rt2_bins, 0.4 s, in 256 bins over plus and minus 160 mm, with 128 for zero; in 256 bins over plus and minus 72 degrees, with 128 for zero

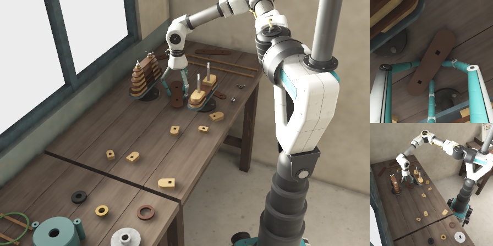R 274 -646 13, 0 0 -100, -99 13 0, 65, tips 0 -41 199, 32 20 199, -32 20 199. Base. Camera 481 841 1051, -12 -77 -63, -98 17 -3

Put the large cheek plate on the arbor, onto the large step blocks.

0 128 127 136 128 128 128 182 128 128 128 128 128 128 128 127 128 128 128 128
